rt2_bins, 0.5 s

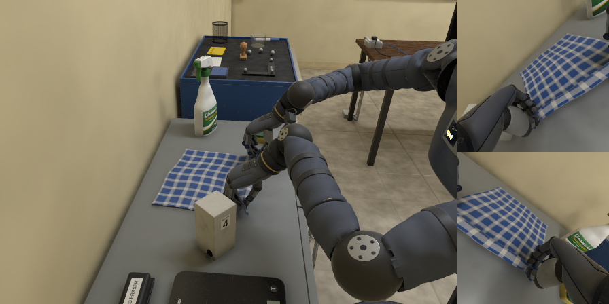R 517 -260 42, 0 0 -100, 99 -14 0, 4, tips 16 41 122, 21 59 125, 4 59 124, -12 57 122, -28 59 109. L 550 -37 42, 0 0 -100, -99 15 0, 3, tips 16 -41 122, 21 -59 125, 4 -58 125, -12 -56 122, -28 -58 109. Camera 540 643 607, 6 -85 -53, -100 -8 1

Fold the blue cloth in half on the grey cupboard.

0 131 127 132 128 128 128 254 128 129 128 127 127 128 128 126 128 128 126 128 128 127 128 131 127 132 128 128 128 255 128 127 128 128 129 128 128 129 128 128 129 128 129 129 128
